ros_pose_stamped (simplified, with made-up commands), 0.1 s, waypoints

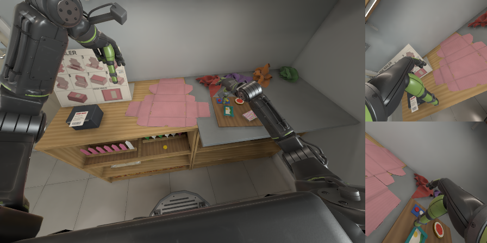R 612 -303 99, 39 0 -92, 92 6 39, 96, tips 15 -12 123, 23 106 124, 6 106 125, -10 40 66, -21 39 60. L 538 160 310, 0 0 -100, -100 0 0, 96, tips 15 12 123, 23 -106 124, 6 -106 125, -10 -40 66, -21 -39 60. Base. Head -8 52. Camera 98 -12 542, 61 -9 -79, -14 -99 0
right_pose: {position: {x: 0.6123, y: -0.3027, z: 0.0988}, orientation: {x: 0.672, y: 0.714, z: 0.136, w: 0.144}}
right_gripper: {position: 0.0960}
right_thumb: {thumb_x: 0.0151, thumb_y: -0.0123, thumb_z: 0.1230}
right_index: {index_x: 0.0232, index_y: 0.1055, index_z: 0.1243}
right_middle: {middle_x: 0.0061, middle_y: 0.1062, middle_z: 0.1253}
right_ring: {ring_x: -0.0102, ring_y: 0.0400, ring_z: 0.0660}
right_little: {little_x: -0.0214, little_y: 0.0389, little_z: 0.0601}
left_pose: {position: {x: 0.5377, y: 0.1599, z: 0.3101}, orientation: {x: 0.707, y: -0.707, z: -0.001, w: 0.000}}
left_gripper: {position: 0.0960}
left_thumb: {thumb_x: 0.0151, thumb_y: 0.0123, thumb_z: 0.1230}
left_index: {index_x: 0.0232, index_y: -0.1055, index_z: 0.1243}
left_middle: {middle_x: 0.0061, middle_y: -0.1062, middle_z: 0.1253}
left_ring: {ring_x: -0.0100, ring_y: -0.0401, ring_z: 0.0662}
left_little: {little_x: -0.0215, little_y: -0.0387, little_z: 0.0601}
base: {forward: 0.0000, left: 0.0000, turn_left: 0.000}
head: {pan: -0.141, tilt: 0.906}

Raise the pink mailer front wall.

right_pose: {position: {x: 0.6210, y: -0.2771, z: 0.0962}, orientation: {x: 0.659, y: 0.723, z: 0.132, w: 0.160}}
right_thumb: {thumb_x: 0.0149, thumb_y: -0.0119, thumb_z: 0.1231}
right_index: {index_x: 0.0226, index_y: 0.1056, index_z: 0.1242}
right_ring: {ring_x: -0.0104, ring_y: 0.0402, ring_z: 0.0659}
right_little: {little_x: -0.0211, little_y: 0.0389, little_z: 0.0599}
left_pose: {position: {x: 0.5373, y: 0.1597, z: 0.3104}, orientation: {x: 0.707, y: -0.707, z: -0.001, w: 0.000}}
left_thumb: {thumb_x: 0.0150, thumb_y: 0.0120, thumb_z: 0.1231}
left_index: {index_x: 0.0231, index_y: -0.1057, index_z: 0.1242}
left_middle: {middle_x: 0.0062, middle_y: -0.1062, middle_z: 0.1253}
left_ring: {ring_x: -0.0106, ring_y: -0.0407, ring_z: 0.0665}
left_little: {little_x: -0.0211, little_y: -0.0388, little_z: 0.0604}
base: {forward: 0.0003, left: 0.0005, turn_left: 0.000}
head: {pan: -0.140, tilt: 0.902}
